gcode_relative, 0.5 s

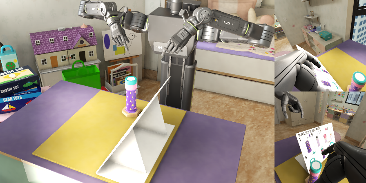R 379 -144 346, -17 47 -87, 94 35 0, 61, tips 12 -10 103, 13 89 104, 5 37 62, -9 34 55, -18 33 50. L 464 86 386, -11 -49 -87, -98 20 1, 38, tips 12 -5 104, 13 -74 105, 5 -37 62, -9 -34 55, -19 -33 49. Base. Camera 1560 408 868, -79 -33 -52, -39 92 0

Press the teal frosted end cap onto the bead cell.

T1 G91 G1 X-0.4 Y-0.3 Z-0.2 A0.0 B0.0 C0.0 S60.6
T2 G91 G1 X0.3 Y0.0 Z-0.1 A0.0 B0.0 C0.0 S37.7
